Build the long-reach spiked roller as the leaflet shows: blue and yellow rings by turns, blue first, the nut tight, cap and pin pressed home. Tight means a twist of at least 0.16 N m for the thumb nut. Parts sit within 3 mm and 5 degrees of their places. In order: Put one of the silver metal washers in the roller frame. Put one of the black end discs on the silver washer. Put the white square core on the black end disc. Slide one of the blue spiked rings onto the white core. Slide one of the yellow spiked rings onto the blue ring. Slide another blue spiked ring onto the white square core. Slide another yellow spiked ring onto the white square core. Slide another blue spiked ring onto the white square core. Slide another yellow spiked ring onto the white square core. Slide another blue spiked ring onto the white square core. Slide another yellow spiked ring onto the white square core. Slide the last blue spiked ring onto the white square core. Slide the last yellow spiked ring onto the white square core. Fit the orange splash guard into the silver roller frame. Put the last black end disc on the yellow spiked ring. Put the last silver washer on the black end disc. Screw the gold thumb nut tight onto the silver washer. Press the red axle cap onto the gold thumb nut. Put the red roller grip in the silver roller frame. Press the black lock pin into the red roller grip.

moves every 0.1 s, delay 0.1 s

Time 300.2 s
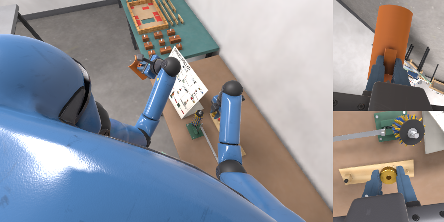C564 R560680336500600500457500590028e554640260 L465639381437556554456532416017e470649291

R469498511500496500500
R477502508
R485503506
R492502503
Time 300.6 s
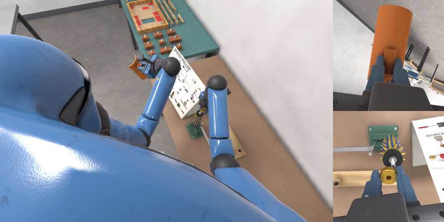C564 R548679341500600499452501588028e550638263 L465639381437556554456532416017e470649290

hold
hold
hold
hold
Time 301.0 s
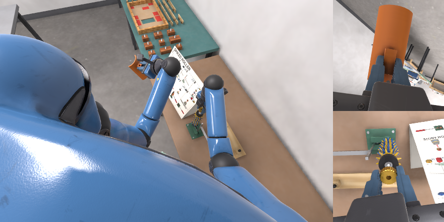C564 R546680341500600500452500588028e549638263 L465639381437556554456532416017e470649291

hold
R501500500
R502501500
R501501500
R500501500
R500501500
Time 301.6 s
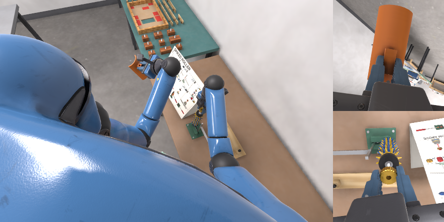C564 R547680341500600500452500588028e550638263 L465639381437556554456532416017e470649291

R500501500
R500501500
R500501500
R500501500
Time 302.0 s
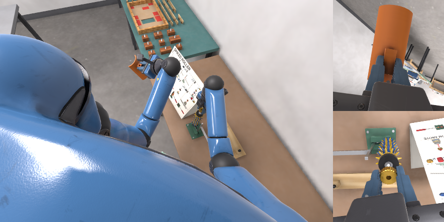C564 R547681341500600500452500588028e550638263 L465639381437556554456532416017e470649291

R499502499
hold
R500500500
hold
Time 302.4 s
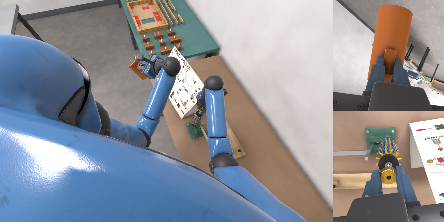C564 R547681342500600500452500588028e550638263 L465639381437556554456532416017e469649291

R500499500
hold
hold
hold
R500500499500501500500
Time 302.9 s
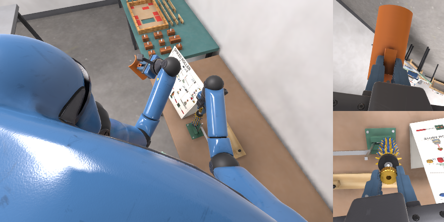C564 R547681341500600500452500588028e550638263 L465639381437556554456532416017e470649290

R499501499500506500500
R499501499500512500500
R499501500500515500500
R500501500500520500500
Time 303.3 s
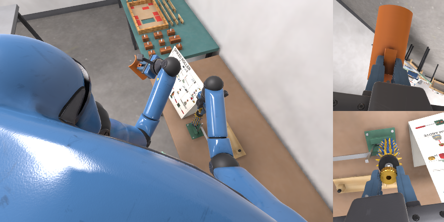C564 R546682341500600500466500594028e550638263 L465639381437556554456532416017e470649291

R500501500500530500500
R500501499500538500500
R500501499500541500500
R500501500500542500500
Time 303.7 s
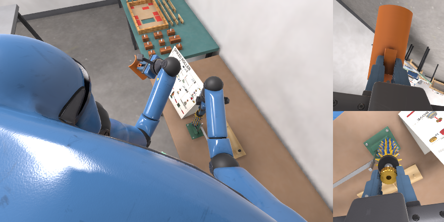C564 R546682341500600500520500598028e550639263 L465639381437556554456532416017e470649291

R500501500500542500500
R500501500500541500500
R500502500500541500500
R500502500500542500500
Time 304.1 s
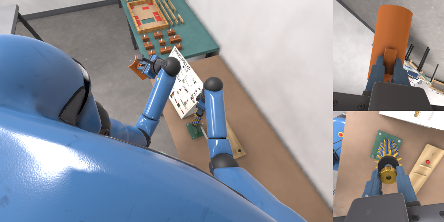C564 R547683341500600500574500567028e550639263 L465639381437556554456532416017e470649291

R500501500500542500500
R500501500500541500500
R500501500500542500500
R500501500500542500500
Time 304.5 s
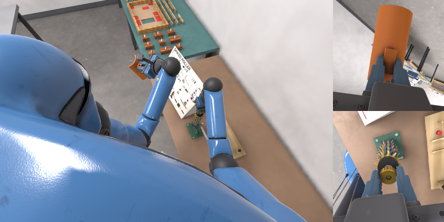C564 R547684341500600500600500508028e550639263 L465639381437556554456532416017e470649291

R500501500500542500500
R500501500500542500500
R500502500500541500500
R500502500500541500500
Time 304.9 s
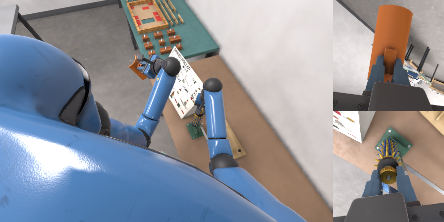C564 R546685341500600500585500447028e550639262 L465639381437556554456532416017e470649291

R501501500500542500500
R501501500500542500500
R500501500500541500500
R500501500500542499500
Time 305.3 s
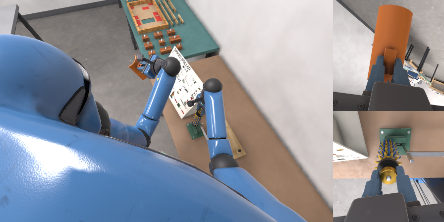C564 R547685341500600500536500407028e550639262 L465639381437556554456532416017e470649291

R501501500500542499500
R501501500501541500500
R500501500501541500500
R501502500500542500500
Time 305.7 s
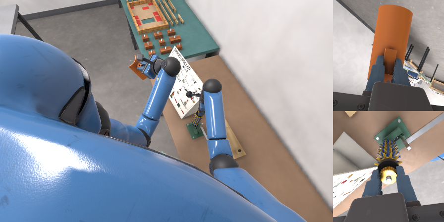C564 R546686341500600500473500404028e550639262 L465639381437556554456532416017e470649291

R501501500500542500500
R501501500500542500500
R501501500500542500500
R501502500500541500500
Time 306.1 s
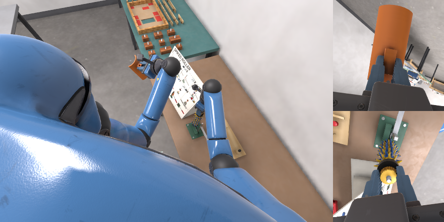C564 R546686341500600500420500440028e550639262 L465639381437556554456532416017e470649291

R501502500500530500500
R501502500500514500500
hold
hold
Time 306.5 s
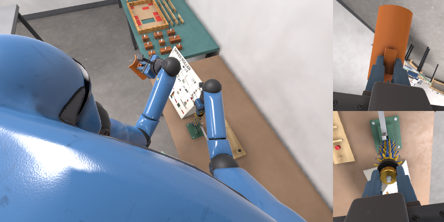C564 R546686341500600500407500464028e550639262 L465639381437556554456532416017e470649291

R501502500500499500506
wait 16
R500500500500500500516
hold
hold
hold
R500500500
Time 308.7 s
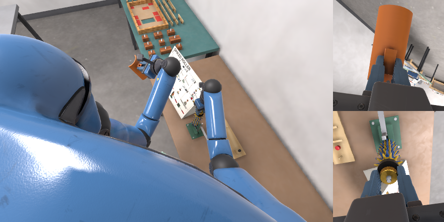C564 R546687341500600500407500465044e549639262 L465639381437556554456532416017e470649291

hold
hold
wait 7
R500500500500497500500
R500500500500486500500
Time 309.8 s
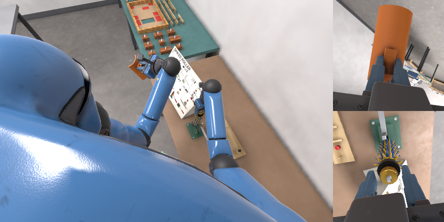C564 R546687341500600500407500463044e550639262 L465639381437556554456532416017e470649291

R500499500500475500500
R500499499500471500500
R500500499500470500500
R500500499500470500500
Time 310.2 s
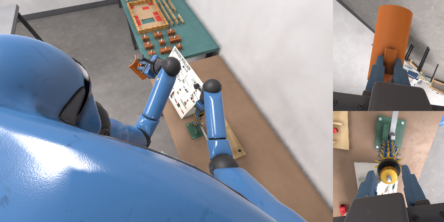C564 R546687341500600500431500428044e550639262 L465639381437556554456532416017e470649291

R500500500500470500500
R500500500500470500500
R500499500500470500500
R500499499500470500500
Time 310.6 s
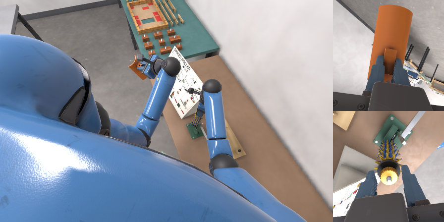C564 R546687341500600500471500404044e549639262 L465639381437556554456532416017e470649291

R500500499500470500500
R500500499500470500500
R500500500500470500500
R500500500500470500500
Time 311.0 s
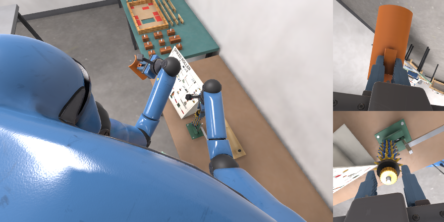C564 R546687341500600500517500401044e549639262 L465639381437556554456532416017e470649291

R500500500500470500500
R500499500500470500500
R500499500500470500500
R500500500500471500500
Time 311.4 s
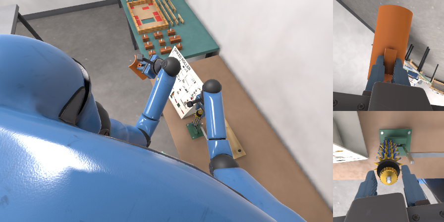C564 R546686341500600500559500420044e549639262 L465639381437556554456532416017e470649291

R500500500500471500500
R499500500500470500500
R499499500500470500500
R500499500500470500500
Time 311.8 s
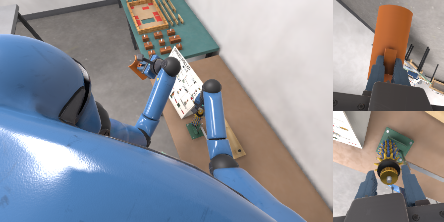C564 R546687341500600500589500454044e549639262 L465639381437556554456532416017e470649291

R500500500500470500500
R500500499500470500500
R500500499500470500500
R501500500500470500500
